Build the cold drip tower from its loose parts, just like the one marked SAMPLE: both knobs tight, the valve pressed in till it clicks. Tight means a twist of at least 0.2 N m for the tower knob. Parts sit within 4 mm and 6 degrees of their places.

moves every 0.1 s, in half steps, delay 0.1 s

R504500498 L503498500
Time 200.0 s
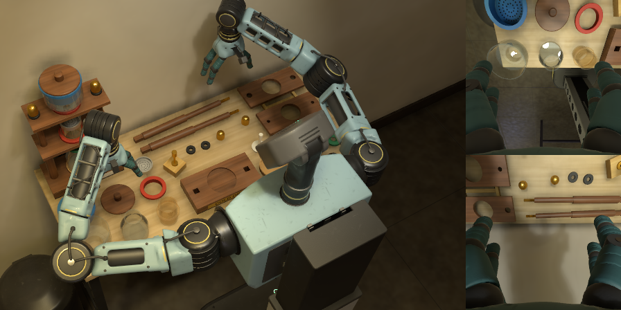C556 R512849559500600500414500450112t519434631i519566631m481566631r481434631e577825533 L440851465500600500587500550112t519566631i519434631m481434631r481566631e429830397

R522496497 L494494488500506500500
R552492494e555496514 L479490472500514500500
R590488490e594492521 L465488456500524500500
R624488486e624494521 L460490447500532500500
R646490482e646490512 L458494443500540500500
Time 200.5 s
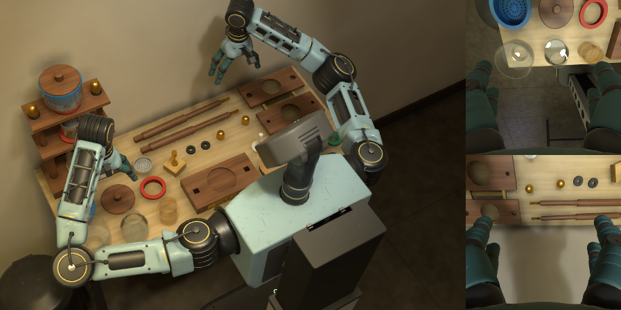C556 R517849559500600501413500450112t519434631i519566631m481566631r481434631e583825535 L437850462500600500589500545112t519566631i519434631m481434631r481566631e430829394

R657494481e657480498 L456500442500542500500
R660496481e662470482 L455504443500542500500
R660498481e662468465 L455508443499540502500
R660500481e653478453 L464506455499532502500
R660504481e642496444 L479504472
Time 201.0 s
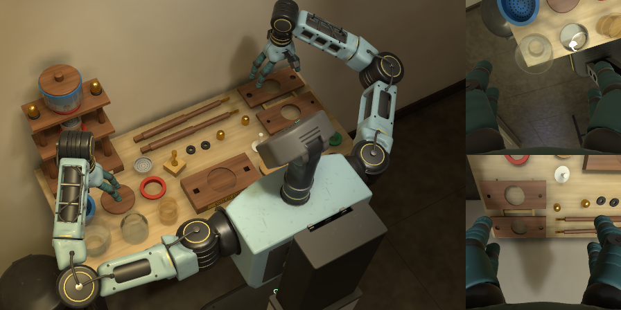C556 R546847556500600502414501450112t519434631i519566631m481566631r481434631e614821535 L428851452501600500598499519112t519566631i519434631m481434631r481566631e434827382

R658506479
R658508479
R657508481 L501500498500502500500
R658506479498500499500
R649506482
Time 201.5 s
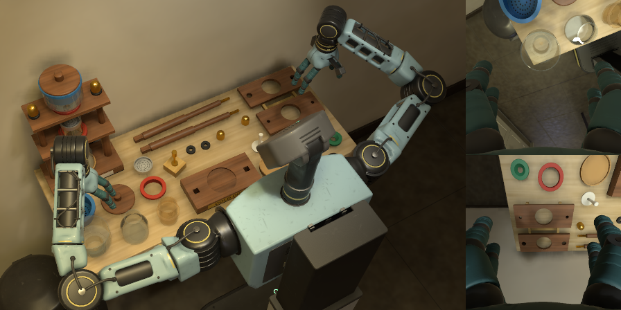C556 R579848552499600501413500450112t519434631i519566631m481566631r481434631e641823522 L425851448500600500599500510112t519566631i519434631m481434631r481566631e435827379

R633504483
R598504486
R559502492
hold
hold
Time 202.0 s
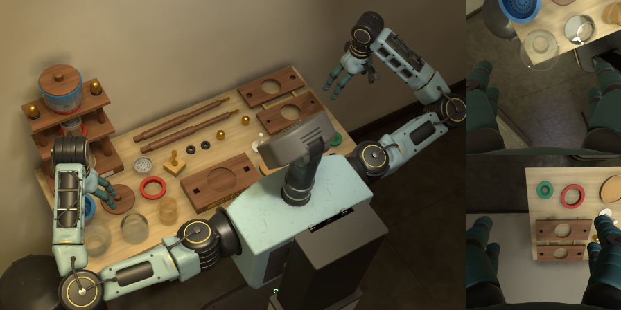C556 R600849550499600500414500450112t519434631i519566631m481566631r481434631e655827508 L425851448500600500599500510112t519566631i519434631m481434631r481566631e435827379

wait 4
L500498497
R502498497
hold
L502498497
hold
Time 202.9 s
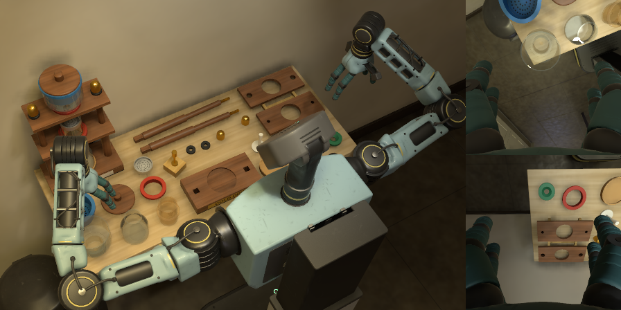C556 R600849550500600500413500450112t519434631i519566631m481566631r481434631e655827508 L425851448500600500599500510112t519566631i519434631m481434631r481566631e435827379

hold
hold
B501500500
B506502501
B512505501
B512505501
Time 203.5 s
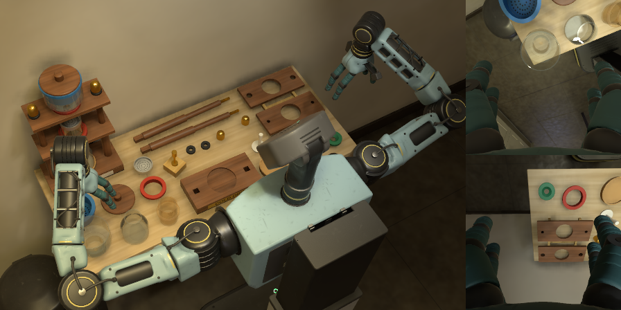C556 R600849550500600500414500450112t519434631i519566631m481566631r481434631e654827508 L425851448500600500599500510112t519566631i519434631m481434631r481566631e434827379

L496502502500500500500
hold
L509494492
hold
hold
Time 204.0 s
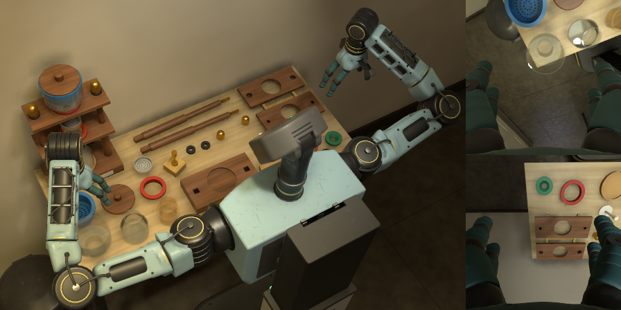C556 R597849552500600500414500450112t519434631i519566631m481566631r481434631e652827510 L422851450500600500599500510112t519566631i519434631m481434631r481566631e432827381

hold
hold
hold
hold
hold
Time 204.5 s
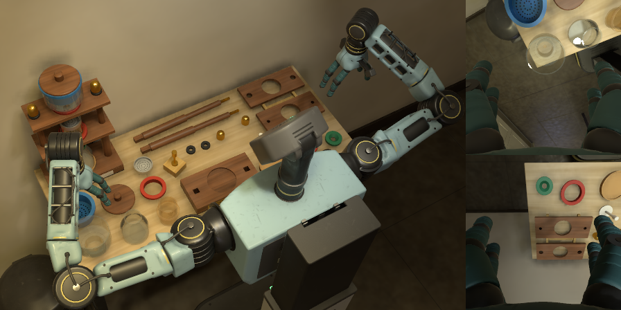C556 R597849552500600500414500450112t519434631i519566631m481566631r481434631e652827510 L422851450500600500599500510112t519566631i519434631m481434631r481566631e432827381

hold
hold
E492489
E480471
E470458
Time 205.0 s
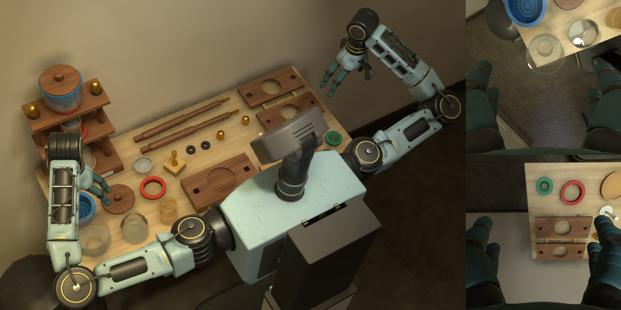C556 R597849552500600500414500450112t519434631i519566631m481566631r481434631e652827510 L422851450500600500599500510112t519566631i519434631m481434631r481566631e432827381

E473461
hold
hold
hold
hold
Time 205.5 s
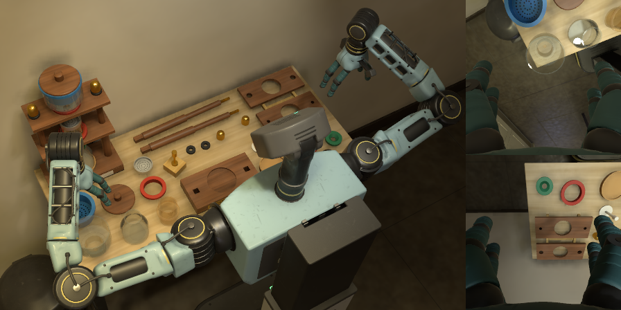C556 R597849552500600500414500450112t519434631i519566631m481566631r481434631e652827510 L422851450500600500599500510112t519566631i519434631m481434631r481566631e432827381

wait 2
R498502496t500501500i500499500m500499500r500501500
R483512485500498500500t500512500i500488500m500488500r500512500
R465526473500494500500t500508503i500487504m500487504r500513504
R450542462500482500500t500502500i500497500m500497500r500503500
R444556458500470500500t500502499i500499499m500499499r500501499
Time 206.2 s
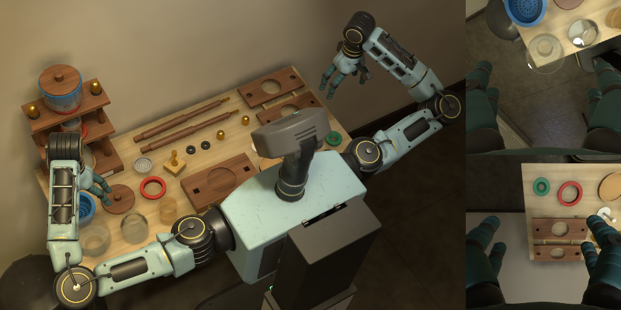C556 R594852550500600500414500448098t519442633i519556633m481556633r481444633e652827511 L422851450500600500599500510112t519566631i519434631m481434631r481566631e432827381

R439568453500458500500t500500498i500501498m500501498r500499498
R434578450499452502500t500502499i500499499m500499499r500501499
R427588443499450502500t500503499i500497499m500497499r500503499
R420598439499450502500t500513502i500481502m500481502r500519502
R414604436499452502500t500502500i500498500m500498500r500502500
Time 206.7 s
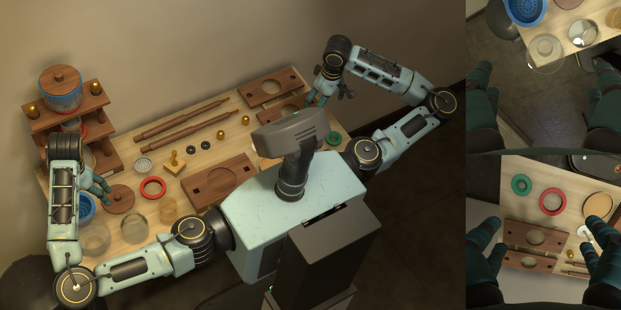C556 R581866541501600500432501427093t519445631i519555631m481555631r481445631e650828513 L422851450500600500599500510112t519566631i519434631m481434631r481566631e432827381

R414606433499452502500
R414606433501452503500
R414606433501452503500i500504499m500504499r500496499e437518560
R414608433498452503500e423528561
R415606434498454503500e414530561
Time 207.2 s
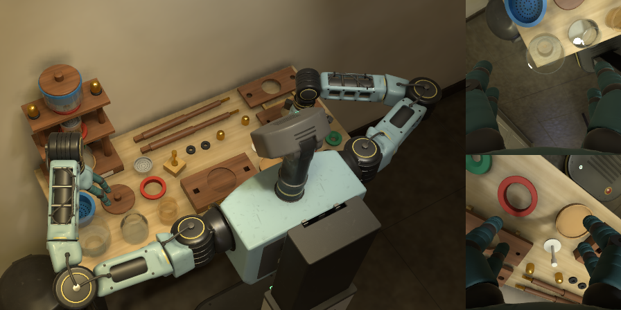C556 R564887529501600501459501409091t519446631i519553632m481553632r481447632e641831522 L422851450500600500599500510112t519566631i519434631m481434631r481566631e432827381

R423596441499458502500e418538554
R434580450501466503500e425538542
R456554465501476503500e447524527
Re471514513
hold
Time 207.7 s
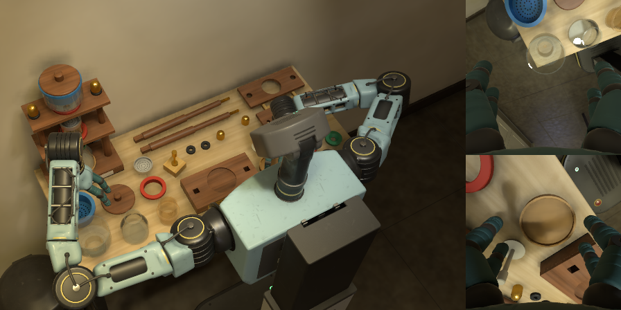C556 R551902520501600500480500402091t519446631i519554631m481554631r481446631e626837532 L422851450500600500599500510112t519566631i519434631m481434631r481566631e432827381

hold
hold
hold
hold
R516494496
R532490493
